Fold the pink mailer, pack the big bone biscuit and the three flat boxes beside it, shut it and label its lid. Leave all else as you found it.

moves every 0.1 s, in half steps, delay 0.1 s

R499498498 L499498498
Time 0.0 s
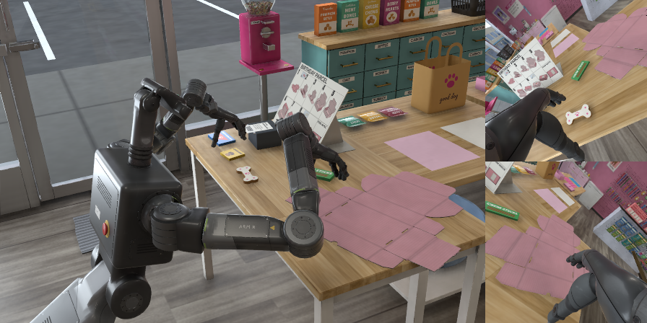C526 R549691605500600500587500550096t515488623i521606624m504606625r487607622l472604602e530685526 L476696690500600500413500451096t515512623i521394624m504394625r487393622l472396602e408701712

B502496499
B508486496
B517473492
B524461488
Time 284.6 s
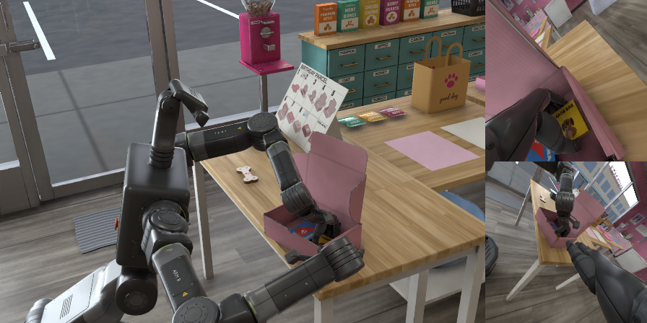C526 R548706506503598518517482597030t555604574i527643597m505653602r482645597l460623585e476685450 L551737588500600500425500434077t515497624i520406628m504405625r487404622l472404607e507668644

L497436499
L498410501t500503500i500496499m500498500r500499500l500499500e488450502
L497404503t500506500i501492498l500496498
L499414503i501491498r500499500l500497499
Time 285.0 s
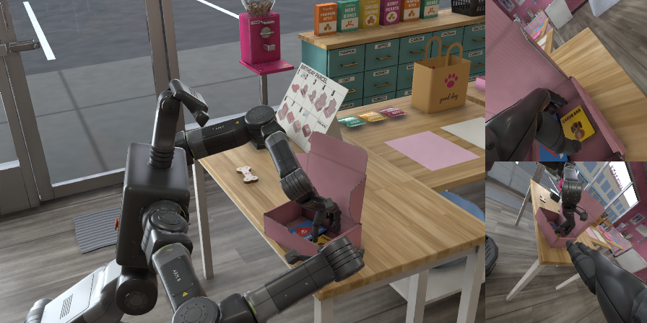C526 R548706506503598518517482597030t555604574i527643597m505653602r482645597l460623585e476685450 L551723588500600500425500434079t515499624i520405627m504404625r487404622l472404607e506663645

L495436504500502500500
L481454513500508500500i500498499
L460468526500514500500i500501500
L438474547499516498500i500502500e477474567
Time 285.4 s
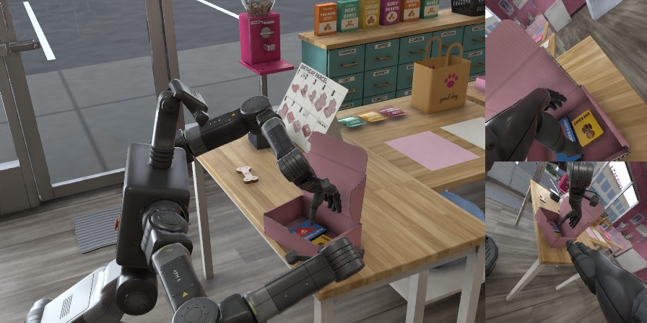C526 R548706506503598518517482597030t555604574i527643597m505653602r482645597l460623585e476685450 L549711589500600500422500437088t515503624i521398625m504403625r487403622l472402605e503655647

L421480565500518500500t500497500i500503500m500503500r500501500
L418486575500518500500t500495500i500505500m500505500r500504500l500502501
L424496575501520502500t500495500i500505500m500505500
L437498575501522502500i500505500l500502501e455500592
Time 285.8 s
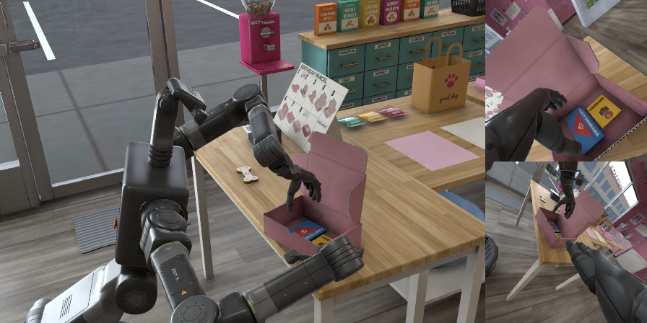C526 R548706506503598518517482597030t555604574i527643597m505653602r482645597l460623585e476685450 L533708602501600500415501447080t515500624i521403625m504406625r487406622l472402606e497651664

Re503506501 L445500574501522502500i500502500m500501500l500503502
L448500575500524500500t500495500i500502500m500502500e441510592
Re504508501 L448502577501524502500t501500500i500502500m500501500
L448494577500524500500t500501500e418516594
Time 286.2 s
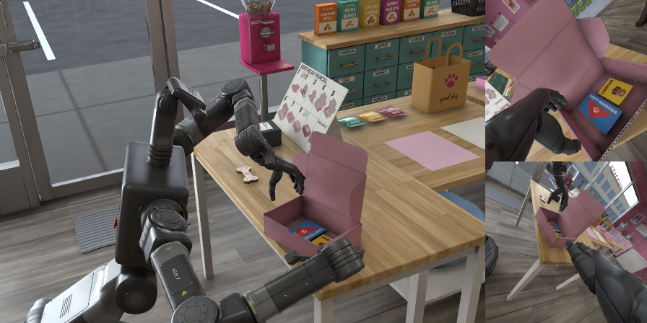C526 R548706506503598518517482597030t555604574i527643597m505653602r482645597l460623585e476685450 L522708617501600500407501462073t515496624i521407625m504409625r487407622l473406607e486653684

L446500578501524502500m500499500l500501501
L450496576500520500500
L453500578500516500500l500501500
L461502583l500499500
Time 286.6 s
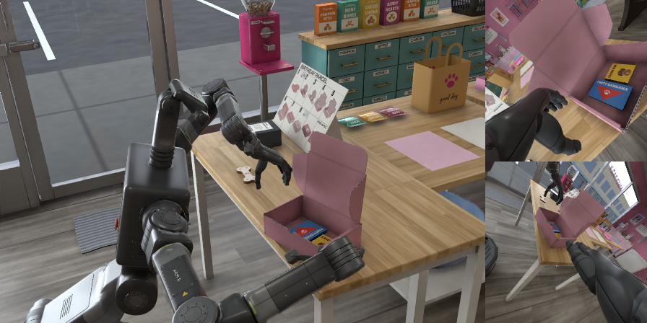C526 R548706506503598518517482597030t555604574i527643597m505653602r482645597l460623585e476686450 L512708633501600500403501477075t515498624i521408625m504408625r487407622l473408608e468658702

L471502593501500502500
L480504600501496502500
L487504604500494500500
L499506602500494500500
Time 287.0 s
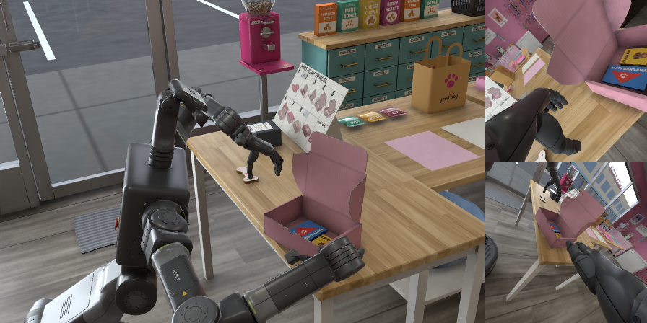C526 R548706506503598518517482597030t555604574i527643597m505653602r482645597l460623585e476686450 L506709655501600499403501477075t515498624i521408625m504408625r487407622l472406607e438671716

L510508596500494500500
L524508583500492500500
L534506567502488499500
L546504558502480499500
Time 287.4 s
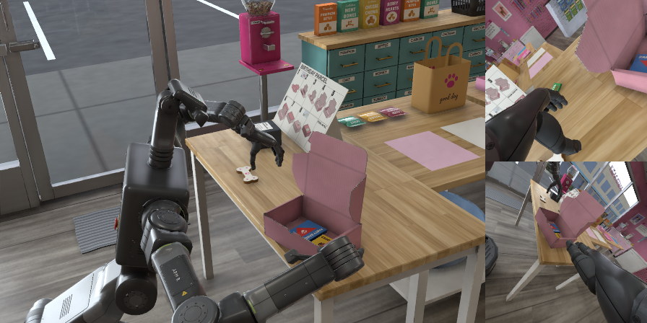C526 R548706506503598517517482597030t555604574i527643597m505653602r482645597l460623585e476686450 L509711671501600499404500473075t515498624i521408625m504408625r487407622l472406607e428677718

L553504556500472500500e531486498
L562506557500466500500
L568506561502466499500
L574510561502466499500
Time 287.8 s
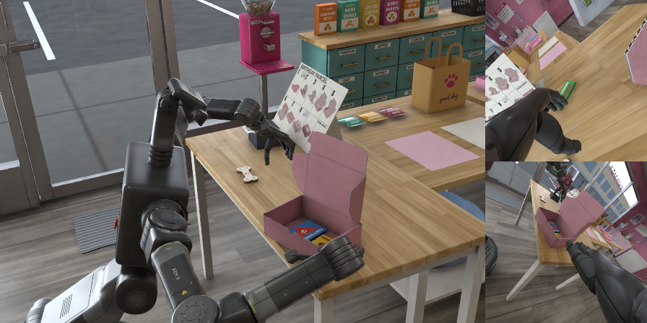C526 R548706506503598517517482597030t555604574i527643597m505653602r482645597l460623585e476685450 L521712683500600499411500454075t515498624i521408625m504408625r487407622l472406607e433675717

L580510559501466497500e562484489
L578510555501466497500
L576512550501466497500
L574516542500466500500
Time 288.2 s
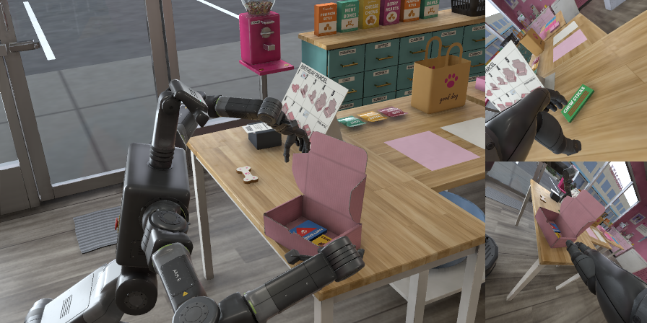C526 R548706506503598517517482597030t555604574i527643597m505653602r482645597l460623585e476686450 L537715696500600500425500434075t515498624i521408625m504408625r487407622l472406607e445673715

L570528537500466500500
L562546533501468497500
L552564529501470497500e559512473
L534572520501478497500
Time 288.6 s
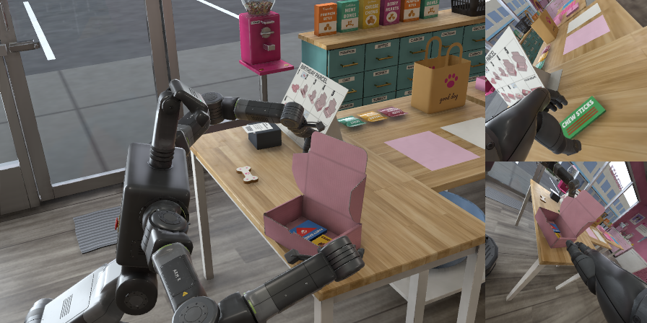C526 R548706506503598517517482597030t555604574i527643597m505653602r482645597l460623585e476686450 L551723704500600500442500419075t515498624i521408625m504408625r487407622l472406607e459673710

L516568509501488497500
L503560501500494500500
L502542499
L499524498
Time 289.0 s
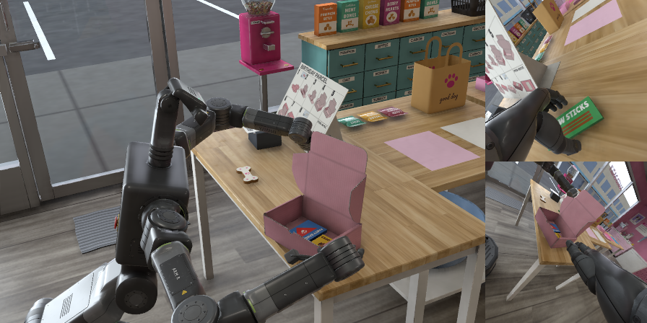C526 R548706506503598517517482597030t555604574i527643597m505653602r482645597l460623585e476685450 L555736706500600500449500414075t515498624i521408625m504408625r487407622l472406607e466677707

hold
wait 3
Lm500501500
hold
hold
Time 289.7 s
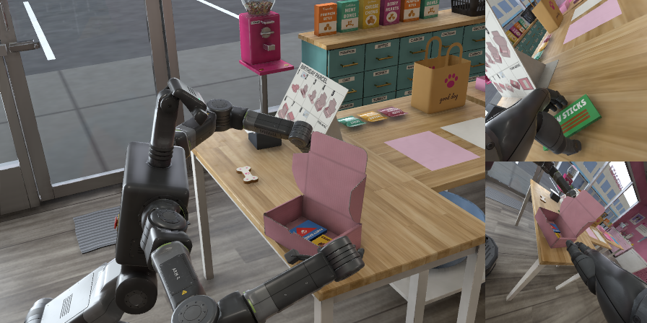C526 R548706506503598517517482597030t555604574i527643597m505653602r482645597l460623585e476685450 L555738706500600500449500414075t515498624i521408625m504408625r487407622l472406607e466678707

hold
Lt500495500i500505500m500505500r500504500l500509502
L497496499
Lt500495500i500505500m500505500l500508501
Lt500495500i500505500m500505500r500504500l500505500
Lt500496500i500505500m500505500r500504500l500504500
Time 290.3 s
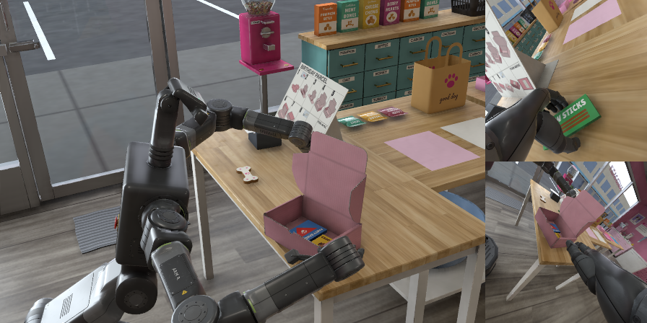C526 R548706506503598517517482597030t555604574i527643597m505653602r482645597l460623585e476685450 L555738705500600500449500414065t515493624i521413625m504413625r487411622l473416609e466678707

Lt500496500i500505500m500505500r500504500l500505500
Lt500496500i500505500m500505500r500504500l500505500
Lt500496500i500505500m500505500r500505500l500504500
Lt500496500i500505500m500505500l500505500
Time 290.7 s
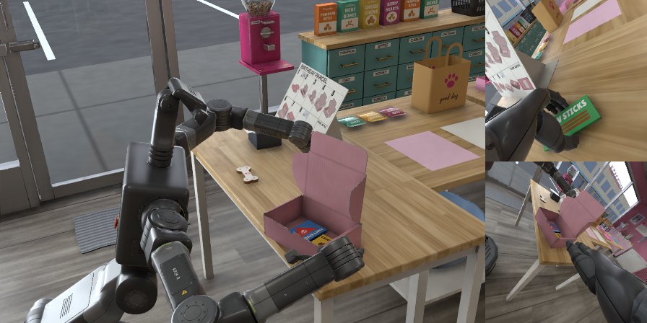C526 R548706506503598517517482597030t555604574i527643597m505653602r482645597l460623585e476685450 L555738705500600500449500414054t515488624i521419625m504419625r488416622l473422609e466678707

Lt500501500i501500500m500505500r500505500l500505500
Lt500495500i500502500m500501500r500507500l499500500
Lt501487499i500505500m500501500l500498500
Lt501480497i499509499m500502499r500503499
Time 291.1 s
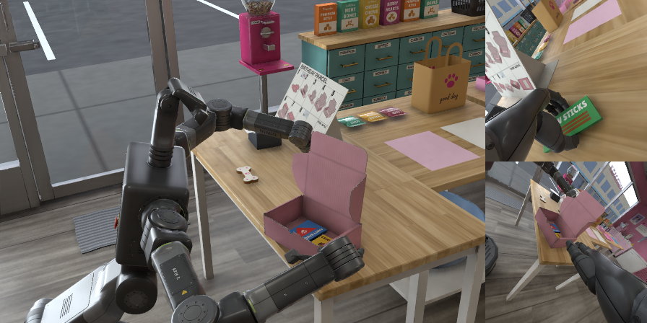C526 R548706506503598517517482597030t555604574i527643597m505653602r482645597l460623585e476685450 L555738705500600500449500414053t515489625i521421626m504421625r487422622l472425609e466678707

Lm500503499r500503499
Lt500481497i500511498m500506499l500502500
Lr500503499
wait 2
L497474499
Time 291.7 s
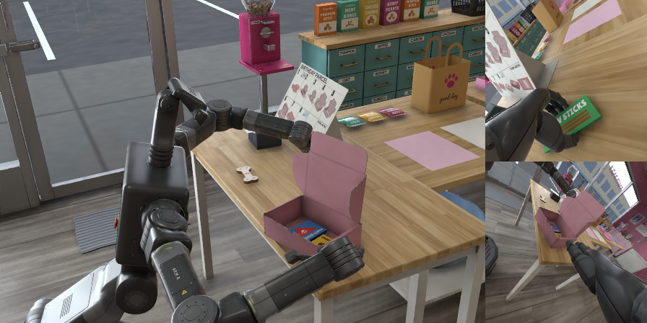C526 R548706506503598517517482597030t555604574i527643597m505653602r482645597l460623585e476685450 L555738705500600500449500414050t516486624i521422625m504421625r487422621l473426609e466678707

L495448498500502500500e496478501
L490426495502508499500
L478418493500514500500
L463416483500520500500t499482498
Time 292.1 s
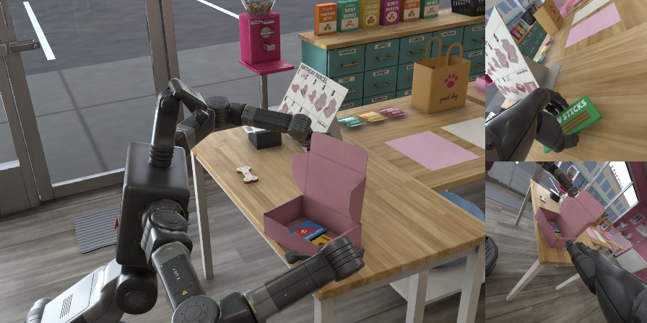C526 R548706506503598517517482597030t555604574i527643597m505653602r482645597l460623585e476685450 L554730705500600500447500415050t516486624i521422625m504421625r487422621l473426609e465675708

L446426472500528500500
L434448463500532500500
L429468461500532500500e434496523
L426482456500534500500
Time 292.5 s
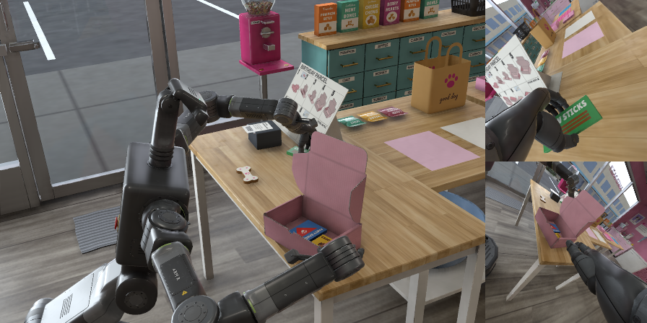C526 R548706506503598517517482597030t555604574i527643597m505653602r482645597l460623585e476685450 L544715700501600500433501426050t515487625i521422625m504422625r487422621l473426609e454672712

L424486450500534500500
L420492445499534503500
L418490440499534503500
L417492438498536501500
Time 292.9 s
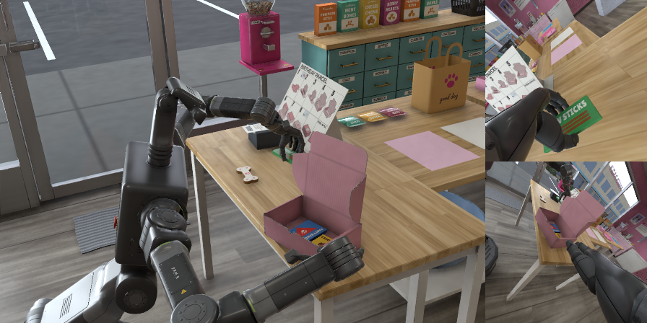C526 R548706506503598517517482597030t555604574i527643597m505653602r482645597l460623585e476685450 L529712689501600501417501444050t515487625i521422625m504422625r487422621l473426609e440673716

L421492436498536501500
L431494441498534501500t499481497r501502500
L445494445501530502500
L456494439501522502500
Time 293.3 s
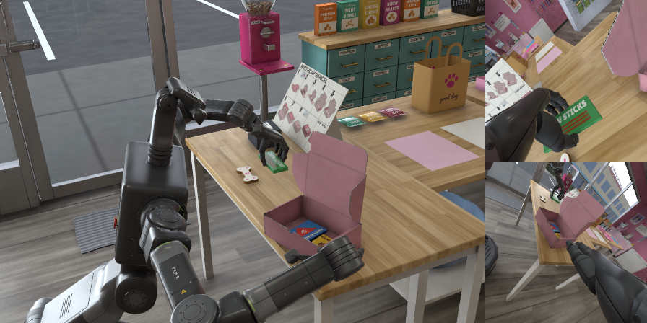C526 R548706506503598517517482597030t555604574i527643597m505653602r482645597l460623585e476685450 L513711676501600500406501466050t515487625i521422625m504422625r487422621l473426609e428676717

L468492431498512501500
L478490417498506501500
L488490405498504501500e582456486
Re502506499 L501492398501504502500
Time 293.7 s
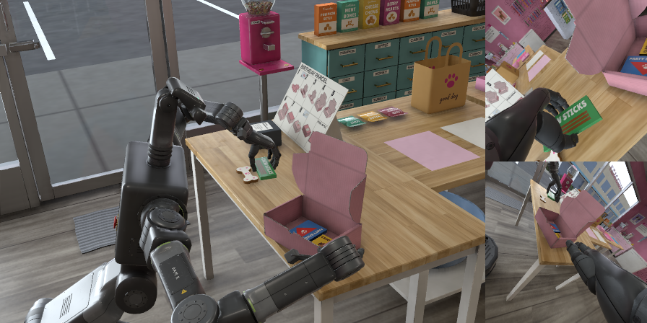C526 R548706506503598517517482597030t555604574i527643597m505653602r482645597l460623585e476685450 L506710662501600500403501477050t514487624i521422625m504422625r488421622l473426609e432674717

L511494397500504500500e616440462
Re502510499 L523500401
L533488410t501481497e608440439
Re503508501 L538500419499492503500
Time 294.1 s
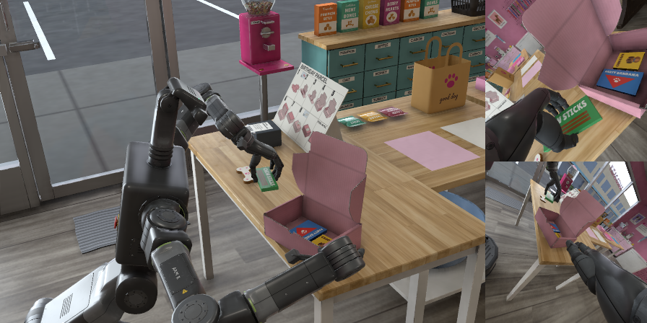C526 R548706506504598518517482597030t555604574i527643597m505653602r482645597l460623585e476684450 L509708641501600501402502479050t514487624i521422625m504422625r488421622l473426609e456663710

L545490423499482498500e601452419
L546502425498476501500
L552490425499474498500
L552498425500474500500
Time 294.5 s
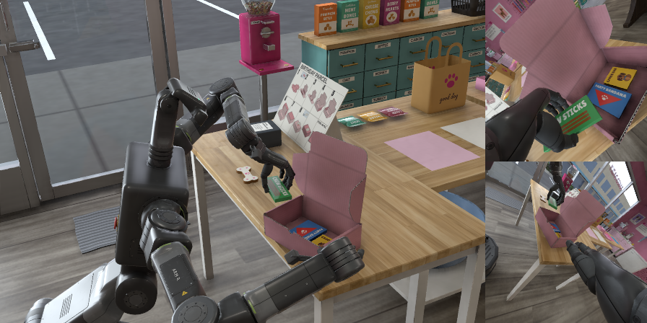C526 R548706506503598517517482597030t555604574i527643597m505653602r482645597l460623585e476685450 L518708624501600500405501469050t514487624i521422625m504422625r488421622l473426609e477655694

L553500427499474498500e568484403
L554502430499474498500
L555506439499474498500
L554510448499474498500t502481497r500502500
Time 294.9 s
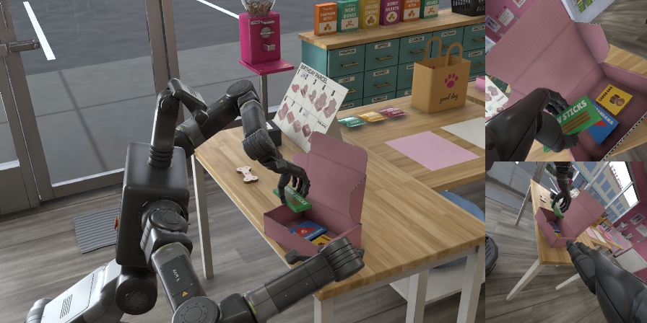C526 R548706506503598517517482597030t555604574i527643597m505653602r482645597l460623585e476686450 L530709609500600500413501451050t514487624i521422625m504422625r488421622l473426609e492651674

L552514455499476498500
L545514463499480498500
L536512475500486500500
L519506487
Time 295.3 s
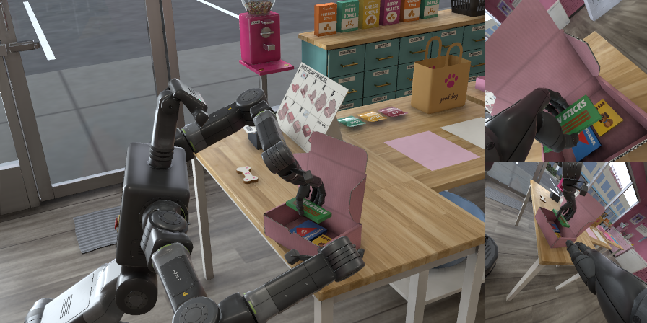C526 R548706506503598517517482597030t555604574i527643597m505653602r482645597l460623585e476686450 L541712599500600501422501437050t515487624i521422625m504422625r488421622l473426609e500654658

L506500498499498498500
L499496503
hold
hold
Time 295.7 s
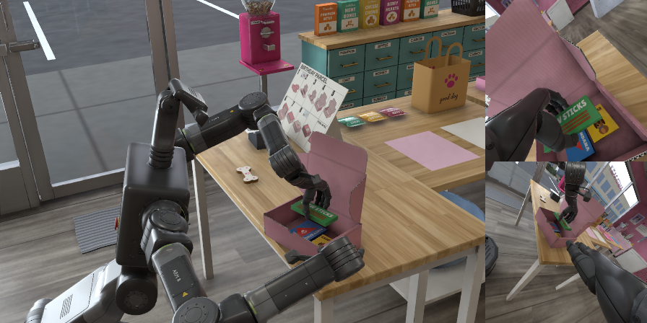C526 R548706506503598517517482597030t555604574i527643597m505653602r482645597l460623585e476686450 L544713597501600501425501434050t515487624i521422625m504422625r488421622l473426609e501655655

hold
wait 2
L497496503
hold
hold
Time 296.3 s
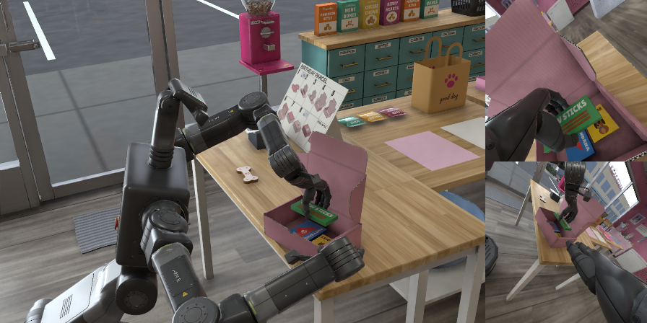C526 R548706506503598517517482597030t555604574i527643597m505653602r482645597l460623585e476686450 L544713597501600500424501435050t515487624i521422625m504422625r488421622l473426609e501655656

hold
L498510501
L498524501e504508494
L496538501
L499544503
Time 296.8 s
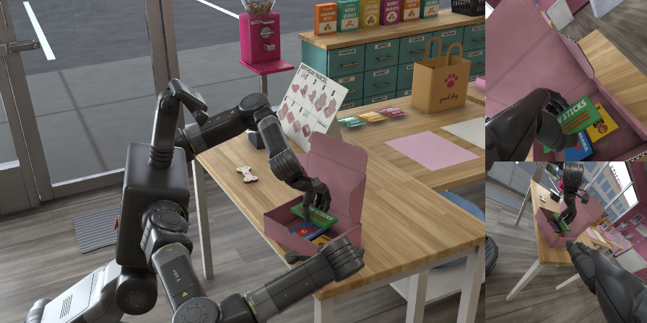C526 R548706506503598517517482597030t555604574i527643597m505653602r482645597l460623585e476686450 L544716597501600500424501435050t515487624i521422625m504422625r488421622l473426609e502656655

L498550501
L498550501
L498548501498498501500
L497542499e507520491
